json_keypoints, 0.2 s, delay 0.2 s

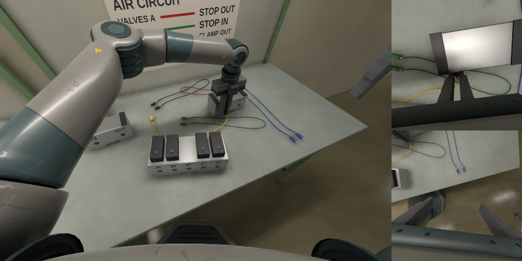R 405 -421 1124, 0 0 -100, 0 -100 0, 128. L 628 -123 848, -2 -1 -100, 39 -92 0, 12. Base. Camera 132 -2 1318, 63 1 -78, 2 -100 0
{"right": {"points": [405.3, -421.3, 1243.7, 404.9, -347.1, 1123.8, 404.8, -495.1, 1123.6]}, "left": {"points": [630.1, -121.5, 968.4, 634.4, -137.8, 848.5, 621.8, -107.8, 848.3]}, "base": [0.0, 0.0, 0.000]}

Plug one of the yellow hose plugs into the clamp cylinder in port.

{"right": {"points": [403.5, -421.2, 1244.4, 403.3, -347.1, 1124.4, 403.3, -495.1, 1124.3]}, "left": {"points": [628.2, -121.6, 969.2, 636.0, -145.6, 849.3, 616.4, -100.1, 849.2]}, "base": [-0.2, 0.0, 0.000]}
